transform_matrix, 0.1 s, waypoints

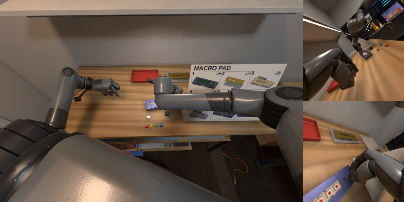R 528 67 41, 0 0 -100, 88 -48 0, 7, tips 16 35 124, 25 60 124, 6 57 124, -13 40 62. L 420 359 66, 25 -47 -85, -40 75 -53, 0, tips 23 -44 81, 23 -47 124, 6 -44 75, -13 -41 67. Head 22 56. Camera 116 27 597, 52 21 -83, 37 -93 0
right matrix: 0.481 0.877 0.000 0.528 0.877 -0.481 0.001 0.067 0.001 0.000 -1.000 0.041; gripper: 0.007; thumb: 0.016 0.035 0.124; index: 0.025 0.060 0.124; middle: 0.006 0.057 0.124; ring: -0.013 0.040 0.062
left matrix: -0.880 -0.403 0.252 0.420 -0.475 0.746 -0.467 0.359 0.000 -0.530 -0.848 0.066; gripper: 0.000; thumb: 0.023 -0.044 0.081; index: 0.023 -0.047 0.124; middle: 0.006 -0.044 0.075; ring: -0.013 -0.041 0.067
head: 0.382 0.978

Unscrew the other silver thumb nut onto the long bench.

right matrix: 0.479 0.878 0.003 0.528 0.878 -0.479 -0.001 0.067 0.001 0.003 -1.000 0.041; gripper: 0.000; thumb: 0.017 0.045 0.121; index: 0.025 0.055 0.123; middle: 0.006 0.054 0.122; ring: -0.013 0.040 0.059
left matrix: -0.879 -0.408 0.246 0.420 -0.476 0.752 -0.456 0.359 0.002 -0.518 -0.855 0.066; index: 0.024 -0.046 0.123
head: 0.376 0.977
